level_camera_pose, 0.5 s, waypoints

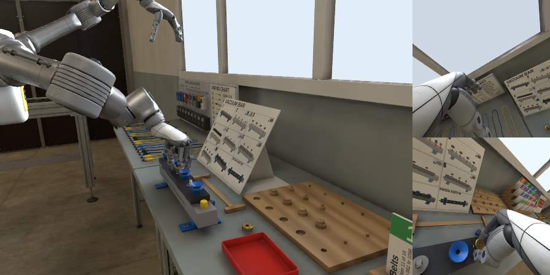R -97 321 917, 0 100 2, 93 0 -37, 12, tips 15 31 134, 16 69 136, 8 49 67, -11 47 60. L -158 -91 1338, 0 100 0, -84 0 -54, 104, tips 9 10 133, 25 -112 135, 6 -113 135, -11 -113 131. Camera 415, -1 24 97, 100 5 0
R476580479500600502593500463012t500500500i500500500m500500500r500500500 L460477584500600500416500446104t500500500i500500500m500500500r500500500

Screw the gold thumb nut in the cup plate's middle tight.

R475580479500600500588500452000t500505499i501494498
